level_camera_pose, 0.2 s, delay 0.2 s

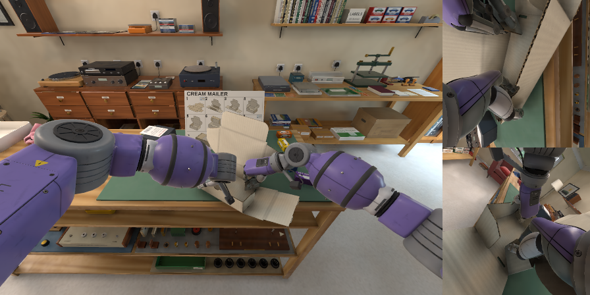R 109 486 410, -5 98 21, -96 -11 25, 0, tips 28 51 121, 17 53 124, 6 45 62, -10 44 56. L -68 491 408, -69 71 14, -51 -35 -79, 24, tips 15 -30 125, 15 -94 126, 6 -43 74, -10 -40 66. Base. Head 0 38. Camera 1372, 0 61 79, 100 0 0
R527621352495598521404489525000t500500500i500500500m500500500r500500500 L483623352431571514449465421024t500500500i500500500m500500500r500500500 B500500500 E500500

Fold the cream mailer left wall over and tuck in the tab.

R527624352495598520404490525000t493531480i509463475 L483623353432572513451468419024t500502500i500499500 E499500
